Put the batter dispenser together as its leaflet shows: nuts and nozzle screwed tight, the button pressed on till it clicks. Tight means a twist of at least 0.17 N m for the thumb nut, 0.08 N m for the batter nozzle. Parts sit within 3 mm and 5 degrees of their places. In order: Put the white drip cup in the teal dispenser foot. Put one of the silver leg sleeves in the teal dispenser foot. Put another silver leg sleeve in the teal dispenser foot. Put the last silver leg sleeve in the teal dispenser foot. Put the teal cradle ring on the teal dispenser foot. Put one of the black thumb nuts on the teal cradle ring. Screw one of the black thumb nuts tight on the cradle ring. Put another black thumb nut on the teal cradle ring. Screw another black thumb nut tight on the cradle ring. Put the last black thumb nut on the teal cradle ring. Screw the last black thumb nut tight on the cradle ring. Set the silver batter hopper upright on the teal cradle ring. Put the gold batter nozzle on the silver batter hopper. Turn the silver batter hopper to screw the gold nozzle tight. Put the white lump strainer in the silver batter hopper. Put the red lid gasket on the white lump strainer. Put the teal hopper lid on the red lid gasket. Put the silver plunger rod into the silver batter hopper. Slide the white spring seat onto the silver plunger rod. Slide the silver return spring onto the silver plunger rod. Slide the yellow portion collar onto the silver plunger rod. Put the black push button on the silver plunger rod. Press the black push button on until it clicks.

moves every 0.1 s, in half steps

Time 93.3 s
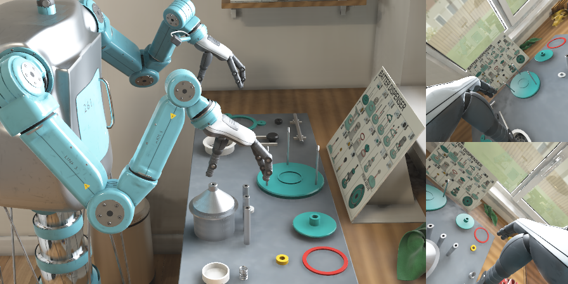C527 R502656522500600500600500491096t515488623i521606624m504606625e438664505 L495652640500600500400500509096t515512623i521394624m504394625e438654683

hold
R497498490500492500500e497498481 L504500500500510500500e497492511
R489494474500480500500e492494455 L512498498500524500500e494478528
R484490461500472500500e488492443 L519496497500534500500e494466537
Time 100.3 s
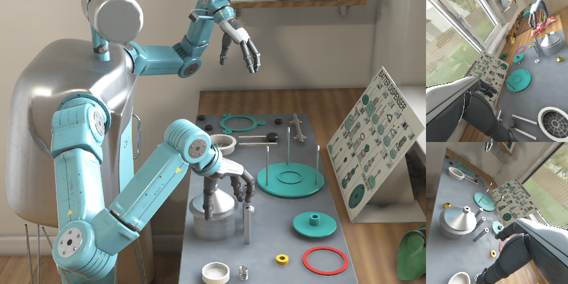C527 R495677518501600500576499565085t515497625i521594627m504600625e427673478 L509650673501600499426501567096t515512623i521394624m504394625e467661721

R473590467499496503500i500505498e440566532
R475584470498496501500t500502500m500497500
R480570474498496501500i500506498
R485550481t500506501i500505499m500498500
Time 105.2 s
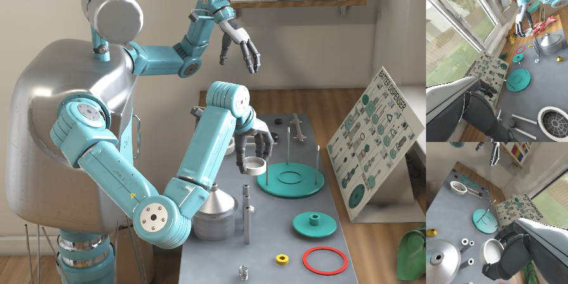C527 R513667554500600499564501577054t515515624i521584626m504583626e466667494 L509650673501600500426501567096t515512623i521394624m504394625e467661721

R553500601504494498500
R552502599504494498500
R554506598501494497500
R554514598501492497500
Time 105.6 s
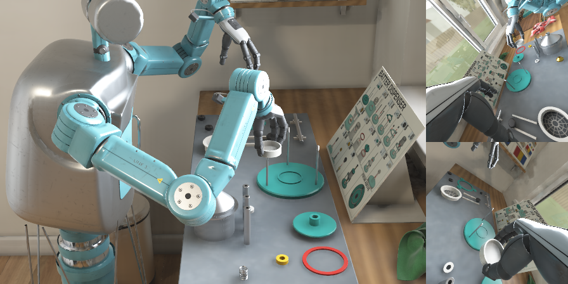C527 R524667576500600500560500580054t515515624i521584626m504583626e479665511 L509650673501600500426501567096t515512623i521394624m504394625e467661721

R554522598502492499500
R554528598502494499500
R553532596503494496500
R548540592503494496500
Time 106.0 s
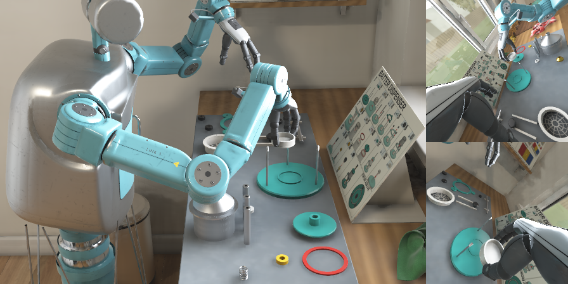C527 R535673596500600500556500583054t515515624i521584626m504583626e486663528 L509650673501600500426501567096t515512623i521394624m504394625e467661721

R543550581502494499500
R530568557502496499500
R517586532
R507596512
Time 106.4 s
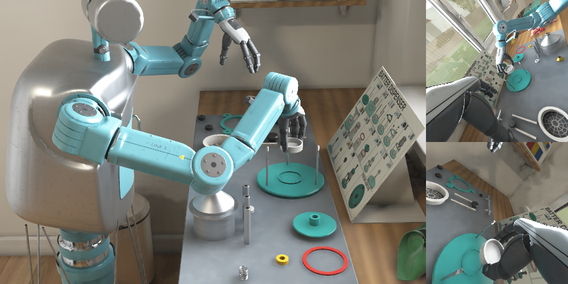C527 R542686609500600500553500585053t515515624i521584626m504583626e487666539 L509650673501600500426501567096t515512623i521394624m504394625e467661721

R502594504
R498580501
R497562499
R499536498t500512499
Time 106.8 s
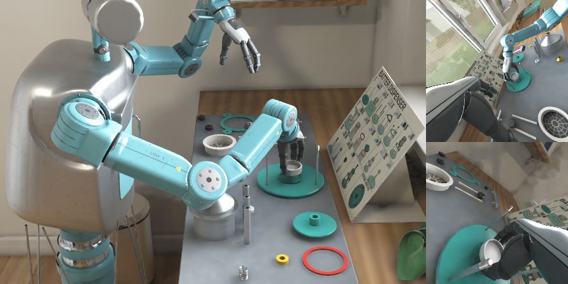C527 R542703610500600501553499585053t515515624i521584626m504583626e483675539 L509650673501600499426501567096t515512623i521394624m504394625e467661721

hold
hold
hold
R499504503
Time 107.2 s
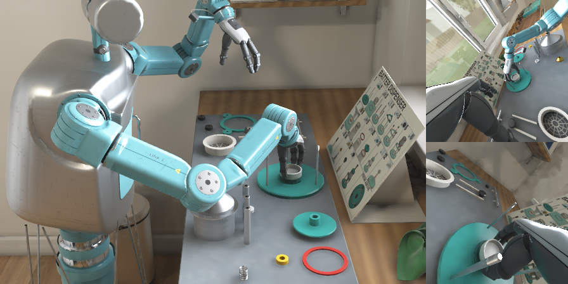C527 R542704610501600501553499585054t515515624i521584626m504583626e482675539 L509650673501600499426501567096t515512623i521394624m504394625e467661721

R498510505501500497500
R497514504
R498516501500500500500
hold
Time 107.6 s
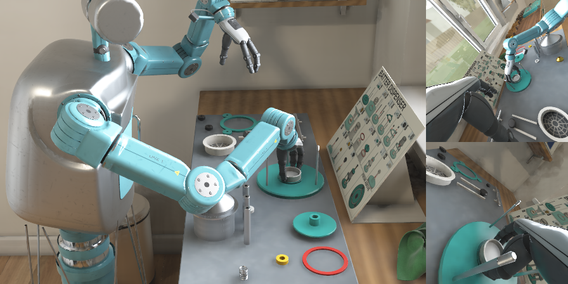C527 R542707610501600501553499585054t515515624i521584626m504583626e482677539 L509650673501600499426501567096t515512623i521394624m504394625e467661721

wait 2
Rt500506500i500499500m501495500
Rt500500499i500500501m500499500
Rt500499500i500501500m500501500
Rt500499500i500502500m500502500
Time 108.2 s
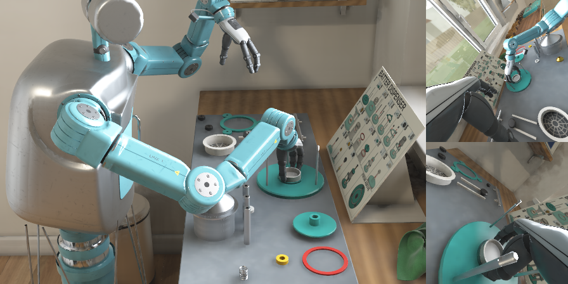C527 R542707610501600501553499585057t515513624i521585627m504584626e482677539 L509650673501600499426501567096t515512623i521394624m504394625e467661721

Rt500498501i500503500m500502500
Rt500498500i500504500m500503500
Rt500489500i500509500m500507500
Ri500507499
Rt500492500i500504499
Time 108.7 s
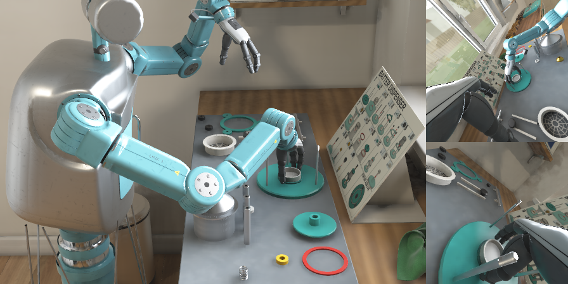C527 R542707610501600501553499585072t515505625i521593627m504591626e482677539 L509650673501600499426501567096t515512623i521394624m504394625e467661721

Ri500499499
R500492500i500498499
R500474500
R502450499
